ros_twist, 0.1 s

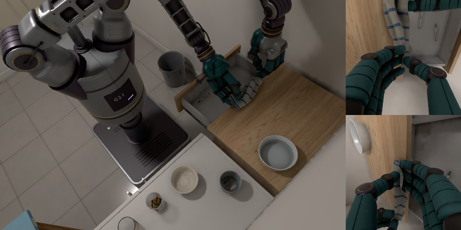R 510 424 176, 72 2 -70, -70 1 -72, 2, tips 0 -24 231, 37 4 234, 0 6 234, -37 5 234. L 523 606 236, 0 0 -100, -100 1 0, 0, tips 0 14 230, 37 -6 233, 0 -14 236, -37 -7 232. Camera 924 -135 1220, -46 22 -86, 65 74 -15

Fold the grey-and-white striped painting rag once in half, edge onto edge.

right_twist: {linear: {x: 0.007, y: -0.001, z: 0.060}, angular: {x: 0.00, y: 0.00, z: 0.00}}
right_gripper: {position: 0.001}
right_thumb: {thumb_x: 0.000, thumb_y: 0.010, thumb_z: -0.005}
right_index: {index_x: 0.000, index_y: 0.000, index_z: 0.000}
right_middle: {middle_x: 0.000, middle_y: -0.011, middle_z: -0.005}
right_ring: {ring_x: 0.000, ring_y: 0.000, ring_z: 0.000}
left_twist: {linear: {x: -0.001, y: 0.000, z: 0.000}, angular: {x: 0.00, y: 0.00, z: 0.00}}
left_gripper: {position: 0.000}
left_thumb: {thumb_x: 0.000, thumb_y: 0.000, thumb_z: 0.000}
left_index: {index_x: 0.000, index_y: 0.000, index_z: 0.000}
left_middle: {middle_x: 0.000, middle_y: 0.000, middle_z: 0.000}
left_ring: {ring_x: 0.000, ring_y: 0.000, ring_z: 0.000}
